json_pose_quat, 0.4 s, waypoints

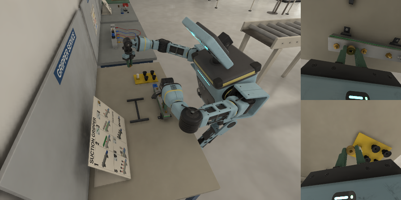R 586 -500 145, 0 1 -100, -79 -61 0, 25. L 398 9 94, 0 0 -100, -3 -100 0, 25. Base. Camera 654 698 877, -15 -69 -70, -98 21 1
{"right": {"position": [0.586, -0.500, 0.145], "rotation": [0.002, -0.896, 0.443, 0.003], "gripper": 0.025}, "left": {"position": [0.398, 0.009, 0.094], "rotation": [0.001, 1.000, -0.013, 0.001], "gripper": 0.025}, "base": [0.000, 0.000, 0.000]}

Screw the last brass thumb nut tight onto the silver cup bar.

{"right": {"gripper": 0.000}, "left": {"position": [0.397, 0.009, 0.095], "rotation": [0.001, 0.888, -0.460, 0.001], "gripper": 0.000}}
